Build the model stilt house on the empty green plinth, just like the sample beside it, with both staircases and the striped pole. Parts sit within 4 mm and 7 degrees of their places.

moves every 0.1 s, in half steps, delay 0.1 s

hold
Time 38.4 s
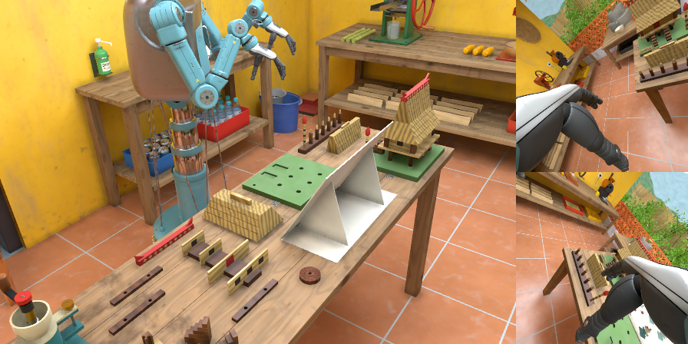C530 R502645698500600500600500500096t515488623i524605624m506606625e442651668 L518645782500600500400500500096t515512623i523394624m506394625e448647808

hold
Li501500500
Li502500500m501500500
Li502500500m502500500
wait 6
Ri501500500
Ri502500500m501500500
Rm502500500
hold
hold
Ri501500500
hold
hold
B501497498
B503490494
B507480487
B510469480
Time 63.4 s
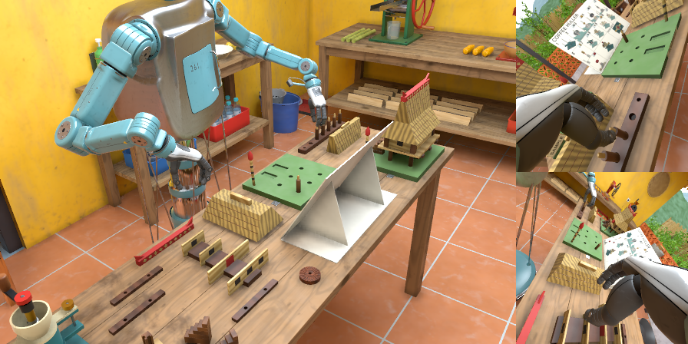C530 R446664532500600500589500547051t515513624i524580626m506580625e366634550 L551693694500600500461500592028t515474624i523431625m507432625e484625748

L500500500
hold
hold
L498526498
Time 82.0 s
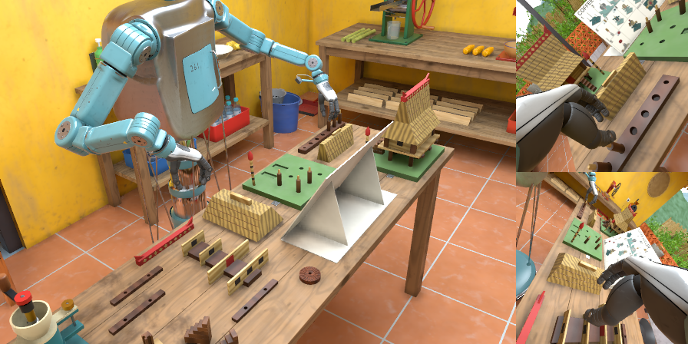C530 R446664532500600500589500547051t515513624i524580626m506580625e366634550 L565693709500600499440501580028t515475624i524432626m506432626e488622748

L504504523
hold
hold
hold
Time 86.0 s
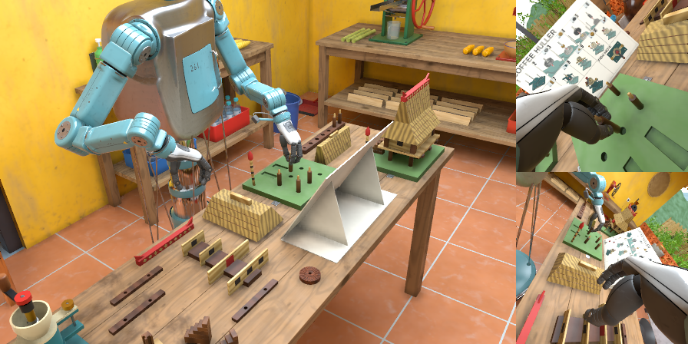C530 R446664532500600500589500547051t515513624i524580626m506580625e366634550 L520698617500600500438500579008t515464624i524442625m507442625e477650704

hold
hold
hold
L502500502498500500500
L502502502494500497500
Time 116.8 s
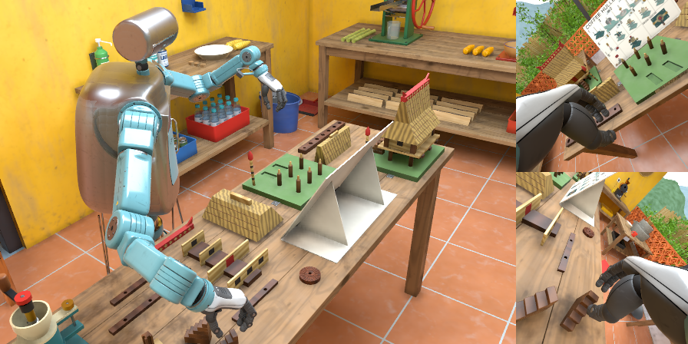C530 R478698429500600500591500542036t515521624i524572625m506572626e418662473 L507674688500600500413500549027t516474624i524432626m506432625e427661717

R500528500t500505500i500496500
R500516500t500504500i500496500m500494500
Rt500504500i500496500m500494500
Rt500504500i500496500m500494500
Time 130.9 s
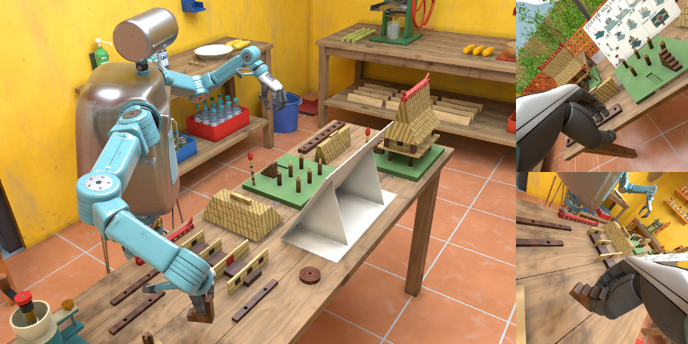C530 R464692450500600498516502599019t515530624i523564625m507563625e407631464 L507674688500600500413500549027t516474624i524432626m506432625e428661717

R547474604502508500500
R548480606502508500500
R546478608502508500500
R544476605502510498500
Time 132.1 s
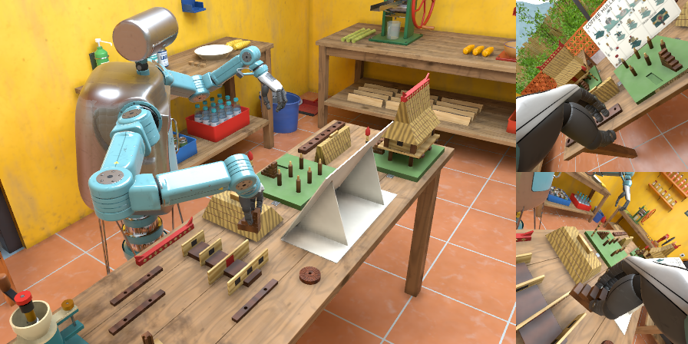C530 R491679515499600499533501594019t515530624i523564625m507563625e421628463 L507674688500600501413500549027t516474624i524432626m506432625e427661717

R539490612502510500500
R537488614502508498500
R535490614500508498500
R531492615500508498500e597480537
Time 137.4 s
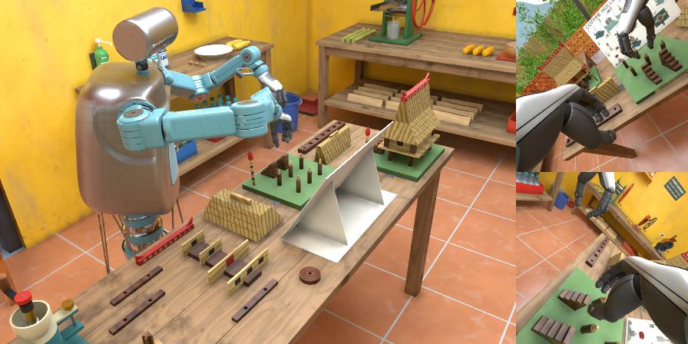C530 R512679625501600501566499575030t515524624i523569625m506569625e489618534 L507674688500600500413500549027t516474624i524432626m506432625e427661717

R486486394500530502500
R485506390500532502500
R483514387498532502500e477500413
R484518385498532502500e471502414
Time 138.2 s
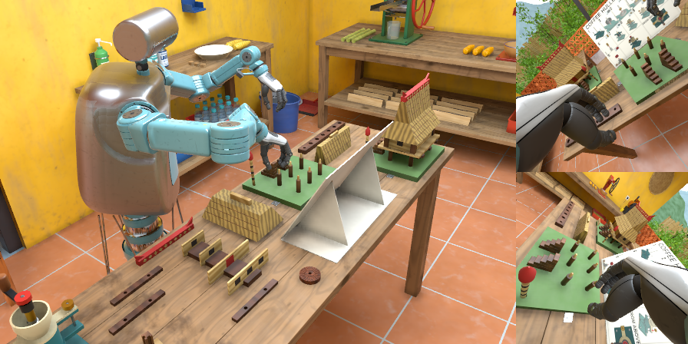C530 R506682578501600501592499538030t515524624i523569625m506569625e476619496 L507674688500600500413500549027t516474624i524432626m506432625e427661717

R484516385498532502500e435512418
R485516388500532502500
R485516388500532502500
R485518388498532500500
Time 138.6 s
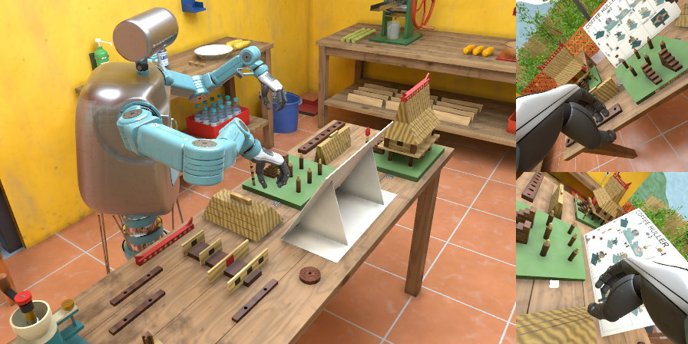C530 R502685554500600501599500516030t515524624i523569625m506569625e461623479 L507674688500600500413500549027t516474624i524432626m506432625e428661717

R485520390498532500500
R483522387498532502500
R482520385500532502500
R482518385500532500500
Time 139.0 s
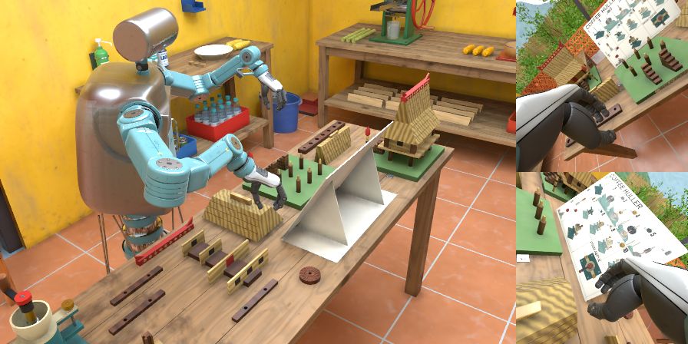C530 R499690530500600501600500493030t515524624i523569625m506569625e440627468 L507674688500600500413500549027t516474624i524432626m506432625e427661717

R483518387498532500500
R485520388498532500500
R485522388498532500500e413510489 Le500498500
R485520388500530500500
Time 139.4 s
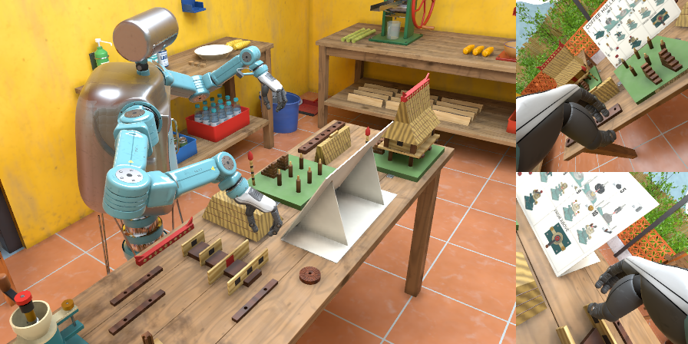C530 R495694506500600500595500470030t515524624i523569625m506569625e420629463 L507674688500600500413500549027t516474624i524432626m506432625e427661717

R487518388500530500500
R486516386500532502500
R487516390500532500500e451508504
R485520398498530500500
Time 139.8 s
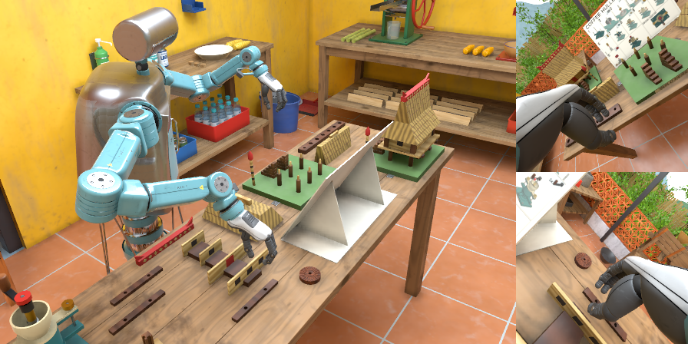C530 R492697483500600501586500449030t515524624i523569625m506569625e407630463 L507674688500600500413500549027t516474624i524432626m506432625e427661717

R487526412498526500500
R490532441498516500500
R495534473500508500500
R497522491
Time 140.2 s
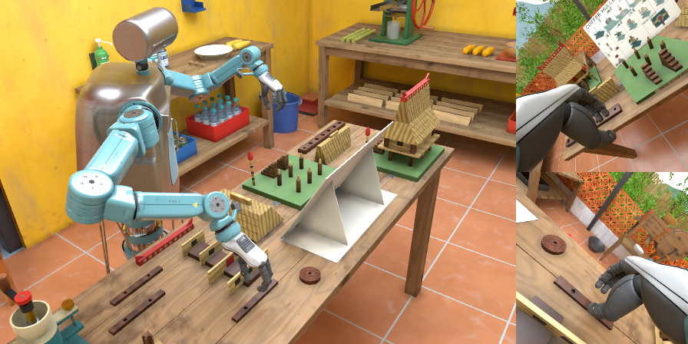C530 R490704470500600500579500439030t515524624i523569625m506569625e404630464 L507674688500600500413500549027t516474624i524432626m506432625e427661717

R500508498
hold
hold
R500526498
R503548496t500502500i501498500m500497500
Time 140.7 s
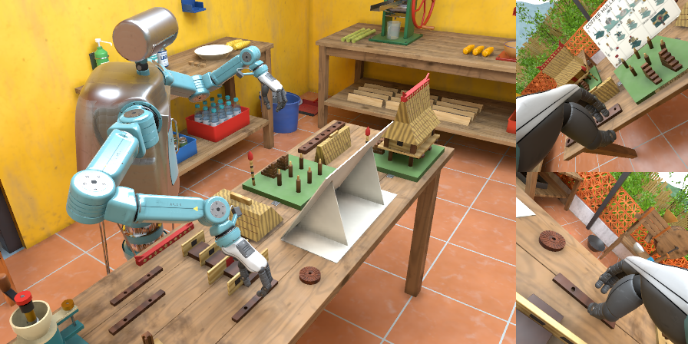C530 R490705470500600500579500438030t515524624i523569625m506569625e406630464 L507674688500600500413500549027t516474624i524432626m506432625e427661717

R502552498t500505500i501496500m500495500
R502540500
R500522502t500504500i500496500m500495500
Rt500504500i500496500m500495500
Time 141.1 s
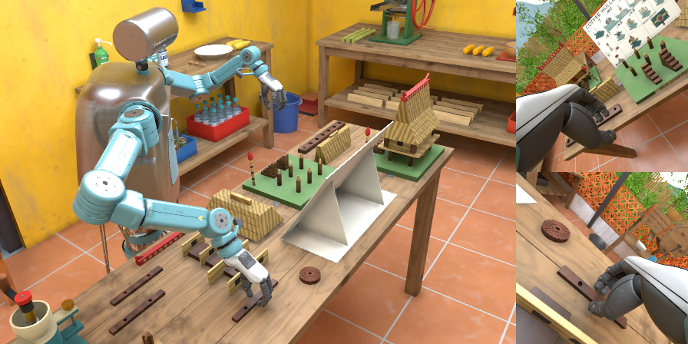C530 R490714470500600500579500439022t515528624i524566625m506564625e410630463 L507674688500600500413500549027t516474624i524432626m506432625e427661717

Ri500496500m500495500
Rt500504500i500496500m500495500
Rt501500500i500496500m501500500
Ri500495500
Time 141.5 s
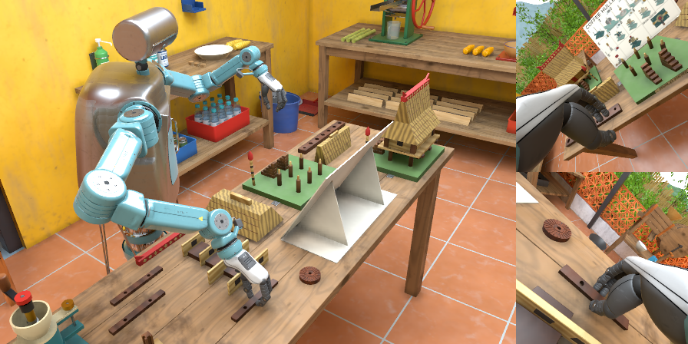C530 R490714470500600500579500439016t515529625i524561625m506560626e410630463 L507674688500600500413500549027t516474624i524432626m506432625e427661717

Rt501504499i499500500m500498499
Rt501509498i499498499m499495498
Rt501515496i499496498m499493497
R498492498t502515496i499495498
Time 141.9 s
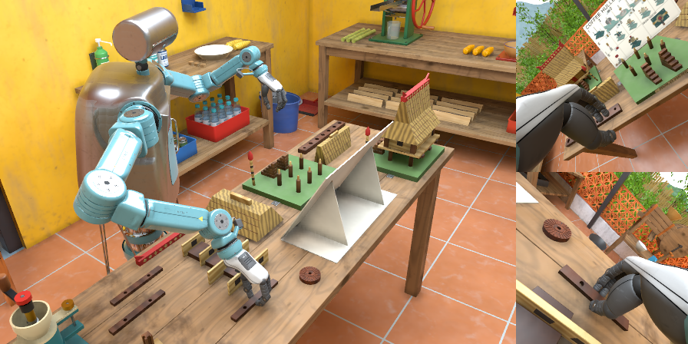C530 R490714470500600501579500439014t515530624i524560625m506559625e410630463 L507674688500600500413500549027t516474624i524432626m506432625e427661717

R500464500m500494498
R502432513498496500500i499494498
R502410533498492500500
R507414554500486500500t501513496
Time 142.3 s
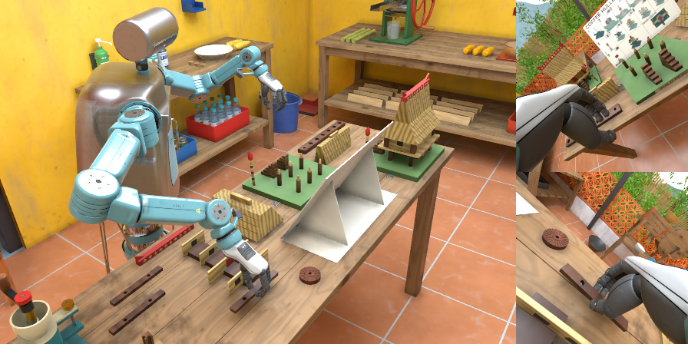C530 R490702473500600500580500441013t515531624i524560625m506559625e405629464 L507674688500600500413500549027t516474624i524432626m506432625e427661717

R513432577500478500500
R516456594500472500500e527500497
R518476603500470502500e547504496
R520488605500470500500
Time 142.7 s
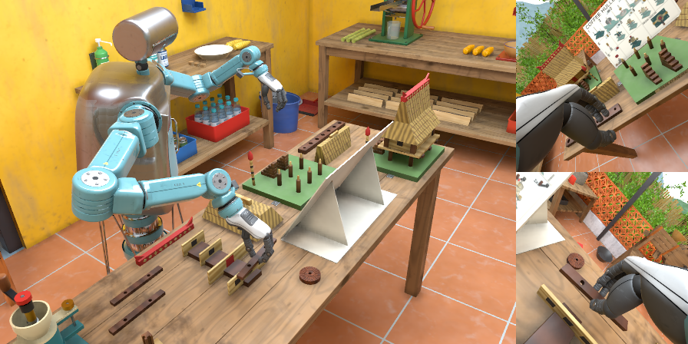C530 R494691491500600499590500456013t515531624i524560625m506559626e410629463 L507674688500600500413500549027t516474624i524432626m506432625e427661717

R519498609502470500500
R519498611502468500500
R519498611500468500500
R521496609500470500500
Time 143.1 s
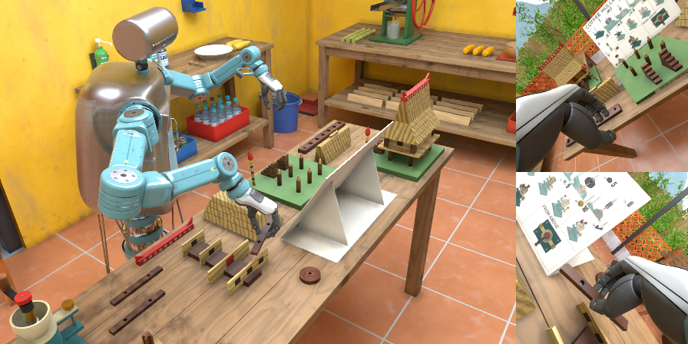C530 R498691514500600499597500477013t515531624i524560625m506559626e427628464 L507674688500600501413500549027t516474624i524432626m506432625e427661717

R523494610502470500500
R523494610502470500500
R523496610500468500500e600488542
R527498610500468500500e599488550
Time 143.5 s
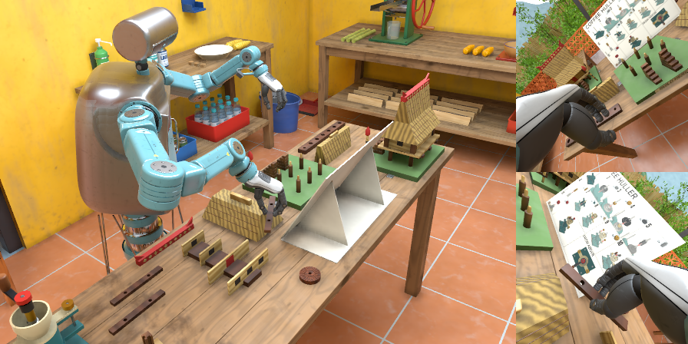C530 R503690537500600500600500499013t515531624i524560625m506559626e448626471 L507674688500600501413500549027t516474624i524432626m506432625e427661717

R530496609500470500500e594490557
R530498607502470500500e584494564
R535496604502468500500t500513496m499493496e576492566
R537494602502468500500e569492571
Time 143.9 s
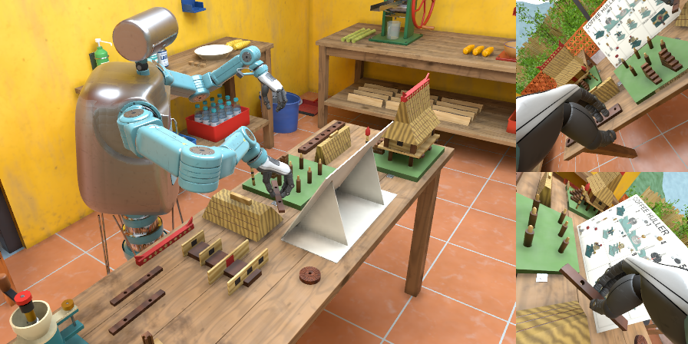C530 R509689559499600500598501522013t515531624i524560625m506559625e467625484 L507674688500600501413500549027t516474624i524432626m506432625e427661717

R541494603500470498500e563494570
R541494603500470498500e556494573
R539496600502468500500e550494576
R540494598502468500500
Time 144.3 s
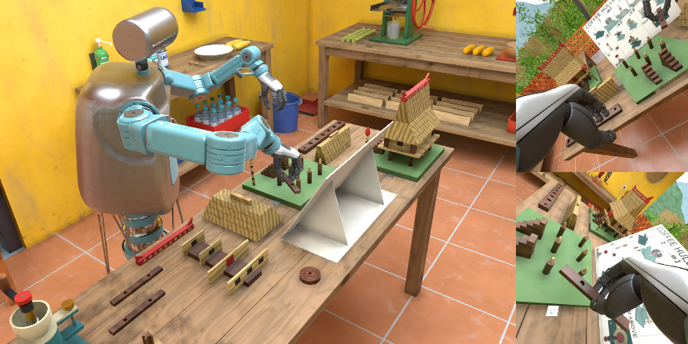C530 R518688581499600500590501543013t514531624i524560625m506559625e479623500 L507674688500600501413500549027t516474624i524432626m506432625e427661717

R542494597500470498500
R546494595500470498500
R548494596502470498500
R548496598502470500500
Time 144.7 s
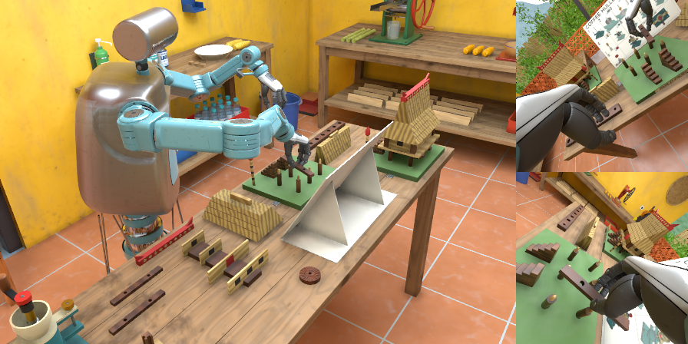C530 R527687601500600500579501562013t514531624i524560625m506559625e487623517 L507674688500600501413500549027t516474624i524432626m506432625e427661717

R545498599500470500500e520504597
R544502595500470498500e513510598
R542510585502474498500
R532522562502482498500
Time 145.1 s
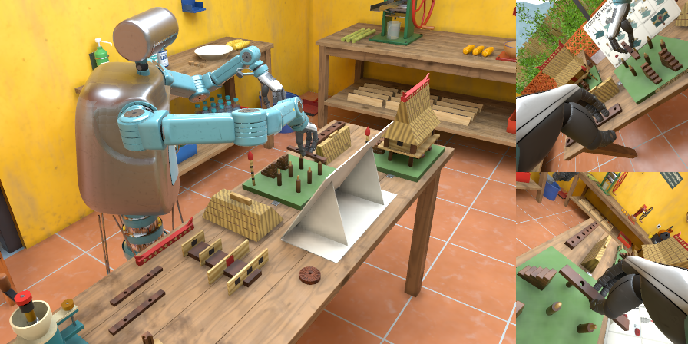C530 R536688621499600500564501577013t514531624i524560625m506559625e490626538 L507674688500600501413500549027t516474624i524432626m506432625e428661717

R517532531500490498500
R507528507
R502514498
hold
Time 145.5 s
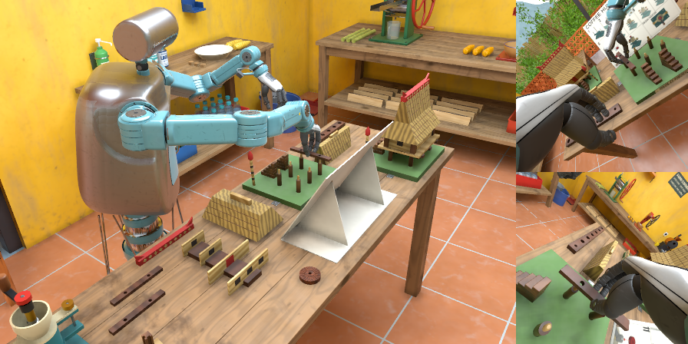C530 R538692625500600500560500580013t514531624i524560625m506559625e490630543 L507674688500600500413500549027t516474624i524432626m506432625e427661717

Rt500512497m500493498
hold
hold
R502500502502496500500
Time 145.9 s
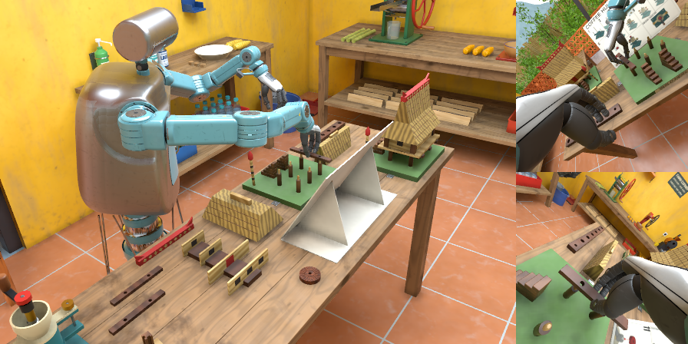C530 R538693625500600500561500580013t514531624i524559625m506559626e490630543 L507674688500600500413500549027t516474624i524432626m506432625e427661717

R503500505504494501500
R501504504
R500508502
R500510502
